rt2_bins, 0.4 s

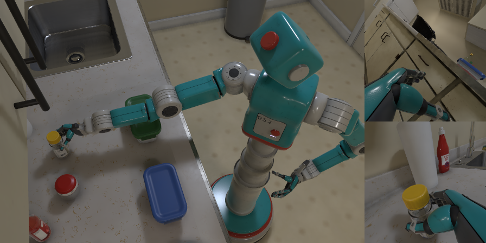R 436 -563 973, 87 -23 -44, -29 -95 -7, 48, tips 12 5 84, 15 64 84, 3 61 83, -9 70 81, -18 69 68. L 158 88 810, 38 -91 16, -93 -37 6, 63, tips 10 8 81, 14 -69 82, 3 -70 83, -8 -70 80, -19 -69 68. Camera 705 19 1810, -51 -27 -82, -47 88 0

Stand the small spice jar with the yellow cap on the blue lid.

0 128 128 128 128 128 128 163 130 141 125 129 122 129 128 123 127 128 128 128 128 128 128 128 128 128 128 128 128 0 128 128 128 128 128 128 128 128 128 128 128 128 128 128 128
